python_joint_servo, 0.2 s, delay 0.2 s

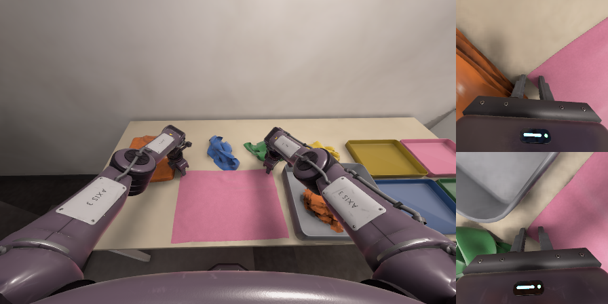R joints 68 1 -139 14 -48 37 80, 623 -227 14, 0 1 -100, -73 68 0, 26. L joints 67 5 -121 13 -58 24 69, 611 248 14, -1 0 -100, -68 -74 0, 26. Torso joints 844. Base. Head 0 50. Camera 134 0 755, 64 0 -77, 0 -100 0
right.servo_j([1.191, 0.022, -2.433, 0.242, -0.839, 0.647, 1.401])
right.gripper.move(0.026)
left.servo_j([1.175, 0.083, -2.115, 0.224, -1.010, 0.418, 1.202])
left.gripper.move(0.026)
torso.move(0.844)
base.move(0.000, 0.000, 0.000)
head.move(0.000, 0.874)

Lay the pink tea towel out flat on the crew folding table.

right.servo_j([1.187, 0.018, -2.444, 0.237, -0.831, 0.654, 1.410])
right.gripper.move(0.021)
left.servo_j([1.170, 0.078, -2.133, 0.219, -1.001, 0.429, 1.211])
left.gripper.move(0.021)
base.move(0.000, 0.000, -0.001)
